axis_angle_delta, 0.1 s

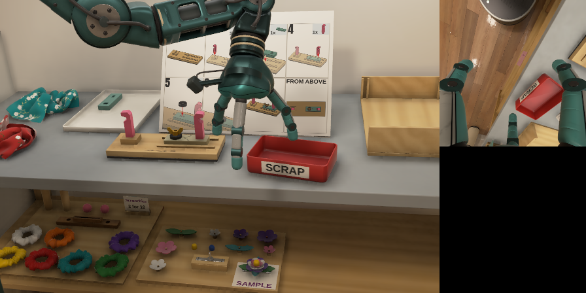R 284 -411 126, 0 0 -100, 100 0 0, 148, tips 0 -84 153, 73 42 153, -73 42 153. Camera -575 -635 541, 86 28 -43, 28 -96 -6

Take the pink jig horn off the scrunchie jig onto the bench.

position: 0.3 0.3 0.0; rotation: 0.01 0.00 1.00 1.0; gripper: 14.5; thumb: 0.0 0.6 0.0; index: -0.5 -0.3 0.0; middle: 0.5 -0.3 0.0
